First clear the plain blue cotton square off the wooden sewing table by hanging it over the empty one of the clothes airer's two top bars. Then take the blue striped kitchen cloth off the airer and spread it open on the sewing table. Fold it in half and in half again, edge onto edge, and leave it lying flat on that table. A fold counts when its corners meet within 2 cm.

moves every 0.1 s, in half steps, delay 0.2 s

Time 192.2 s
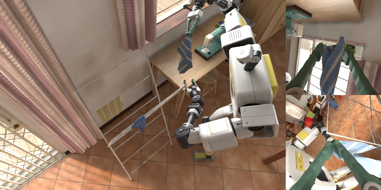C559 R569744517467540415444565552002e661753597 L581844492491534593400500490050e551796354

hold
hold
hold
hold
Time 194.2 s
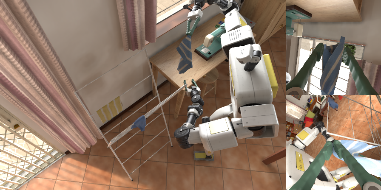C559 R569744517467540415444565552002e661753597 L581844492491534593400500490050e551796354

hold
hold
hold
hold
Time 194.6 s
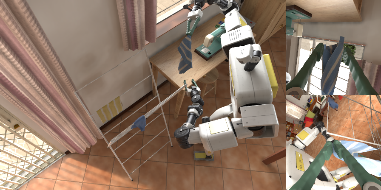C559 R569744517467541415444565552002e661753597 L581844492491534593400500490050e551796354

hold
hold
hold
hold
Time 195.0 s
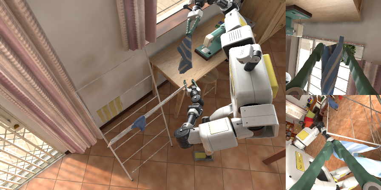C559 R569744517467541415444565552002e661753597 L581844492491534593400500490050e551796354

hold
hold
hold
hold
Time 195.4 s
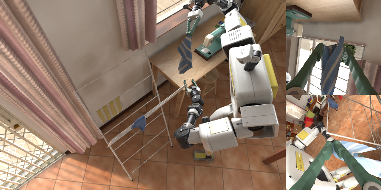C559 R569744517467541415444565552002e661753597 L581844492491534593400500490050e551796354

hold
hold
hold
hold
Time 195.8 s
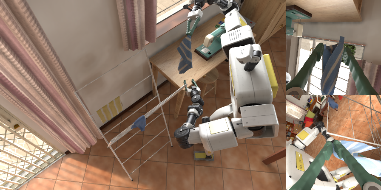C559 R569744517467541415444565552002e661753597 L581844492491534593400500490050e551796354

hold
hold
hold
hold
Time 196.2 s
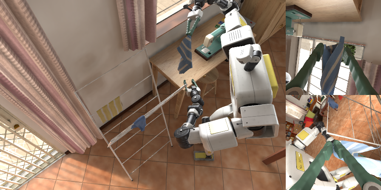C559 R569744517467541415444565552002e661753597 L581844492491534593400500490050e551796354

hold
hold
hold
hold
hold
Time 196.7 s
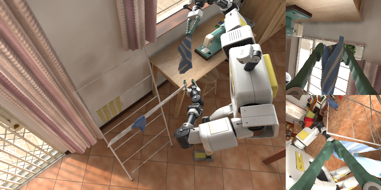C559 R569744517467541415444565552002e661753597 L581844492491534593400500490050e551796354

hold
hold
hold
hold
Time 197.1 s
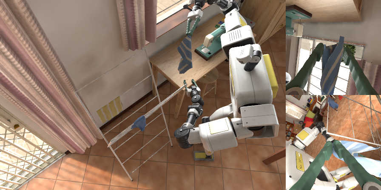C559 R569744517467541415444565552002e661753597 L581844492491534593400500490050e551796354

hold
hold
hold
hold
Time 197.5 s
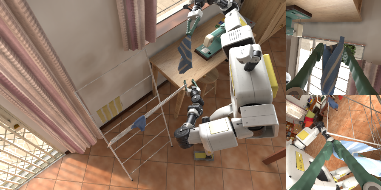C559 R569744517467541415444565552002e661753597 L581844492491534593400500490050e551796354

hold
hold
hold
hold
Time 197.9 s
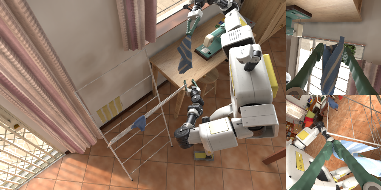C559 R569744517467541415444565552002e661753597 L581844492491534593400500490050e551796354

hold
hold
hold
hold
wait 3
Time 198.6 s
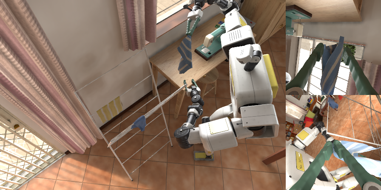C559 R569744517467541415444565552002e661753597 L581844492491534593400500490050e551796354

hold
hold
hold
hold
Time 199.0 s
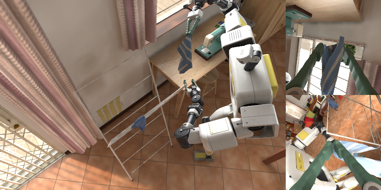C559 R569744517467541415444565552002e661753597 L581844492491534593400500490050e551796354

hold
hold
hold
hold
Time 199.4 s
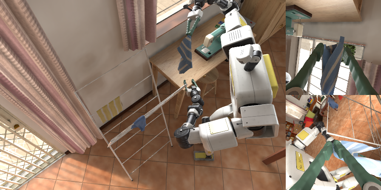C559 R569744517467541415444565552002e661753597 L581844492491534593400500490050e551796354

hold
hold
hold
hold
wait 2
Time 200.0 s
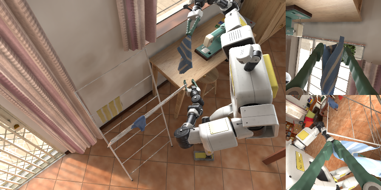C559 R569744517467541415444565552002e661753597 L581844492491534593400500490050e551796354

hold
hold
hold
hold
hold
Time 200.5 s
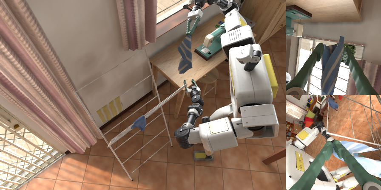C559 R569744517467541415444565552002e661753597 L581844492491534593400500490050e551796354

hold
hold
hold
hold
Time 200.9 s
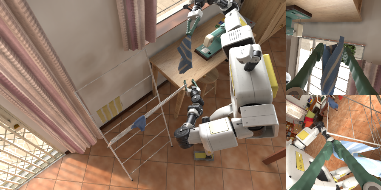C559 R569744517467541415444565552002e661753597 L581844492491534593400500490050e551796354

hold
R500502500 L502502501
R497512501501500498500e494510501 L502512501e507534488
R496528500e487528501 L503526499499500497500e514570478
R496540500e485552502 L504540498e515594476
R497546501498500499500e485562502 L500546500e516600479
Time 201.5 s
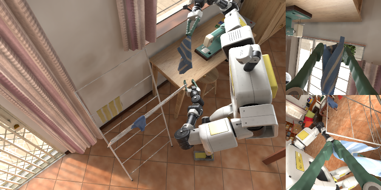C559 R569746517467541415445565553002e661754597 L582846492491535593400500490050e552798354

R500554500e486568500 L502554501e522602481
R502548501500498500500e487562501 L500546500e517588485
R502542501e486558500 L498540499e512578489
R501540498e486556500 L500540500e510574492
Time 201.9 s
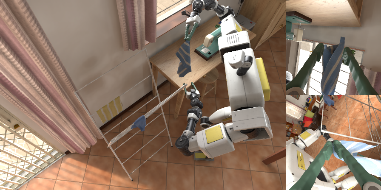C559 R568758518468541415445566552002e657770598 L582858492491535593400501490050e557824348

R501538498e488554500 L500540500e511570493
R502536501e490552501 L497536501e511566493
R502540501e490554501 L499540502e514566492
R500538500e491552499 L500540500e515564495
